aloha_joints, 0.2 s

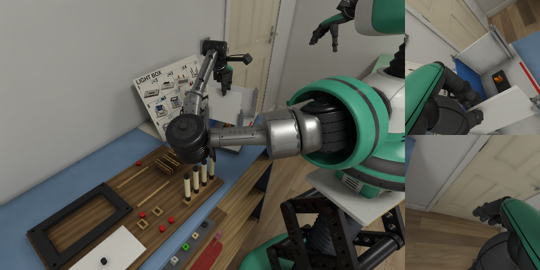R joints -1 116 23 116 100 -64 37, 446 -306 1252, 0 0 -100, 100 0 0, 96, tips 15 -12 123, 21 106 124, 4 106 125, -13 107 122, -28 104 102. L joints 67 59 -50 112 85 -73 -2, 476 168 1138, 2 -1 -100, -67 75 -2, 0, tips 15 -38 124, 24 -52 126, 6 -54 125, -10 -43 56, -22 -41 51. Torso joints 346. Base. Camera -214 637 1554, 70 -38 -60, -48 -88 -1
[1.164, 1.033, -0.865, 1.949, 1.477, -1.278, -0.028, 0.00, 0.015, -0.038, 0.124, 0.024, -0.052, 0.126, 0.006, -0.054, 0.125, -0.010, -0.043, 0.056, -0.022, -0.041, 0.051, -0.017, 2.027, 0.400, 2.023, 1.753, -1.117, 0.653, 1.00, 0.015, -0.012, 0.123, 0.021, 0.106, 0.124, 0.004, 0.106, 0.125, -0.013, 0.107, 0.122, -0.028, 0.104, 0.102, 0.346, 0.000, 0.000, 0.000]

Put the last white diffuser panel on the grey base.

[1.152, 1.035, -0.868, 1.951, 1.470, -1.267, -0.031, 0.00, 0.017, -0.052, 0.119, 0.022, -0.043, 0.123, 0.006, -0.049, 0.122, -0.010, -0.043, 0.056, -0.021, -0.041, 0.051, -0.017, 2.027, 0.400, 2.024, 1.753, -1.117, 0.653, 1.00, 0.015, -0.012, 0.123, 0.021, 0.106, 0.124, 0.004, 0.106, 0.125, -0.013, 0.107, 0.122, -0.028, 0.104, 0.102, 0.346, 0.000, 0.000, 0.000]
